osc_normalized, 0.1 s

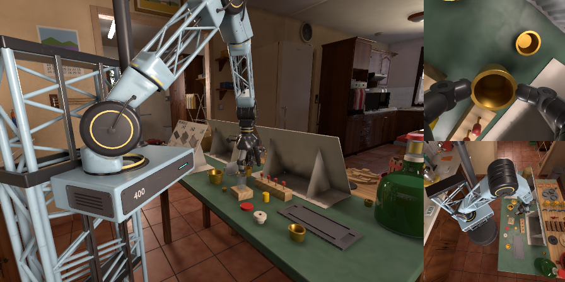R 302 530 872, 0 0 -100, 14 99 0, 52, tips 0 -39 165, 30 101 174, 0 36 163, -30 101 174. Base. Camera 492 -394 1210, -36 91 -21, 93 36 -3

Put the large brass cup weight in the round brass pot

[0.000, 0.000, 0.000, 0.000, 0.000, 0.000, 0.51, 0.000, 0.000, 0.000, 0.000, 0.000, 0.000, 0.000, 0.000, 0.000, 0.000, 0.000, 0.000, 0.000, 0.000, 0.000]
